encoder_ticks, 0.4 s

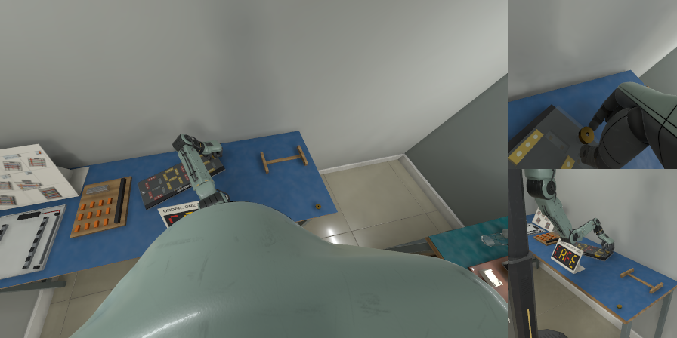R joints -16 30 66 -36 -90 80, 707 52 49, 0 0 -100, 40 -92 0, 15, tips 18 33 147, 20 81 150, 8 54 75, -14 52 67. Torso joints 698. Base. Camera 96 -18 863, 50 -14 -86, -26 -96 0
1871,2391,2797,1633,1025,2962,15,18,33,147,20,81,150,8,54,75,-14,52,67,698,0,0,2048

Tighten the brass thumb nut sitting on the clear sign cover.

1888,2326,2903,1680,1119,2751,18,19,30,148,19,82,150,8,53,85,-14,49,75,698,0,0,2048
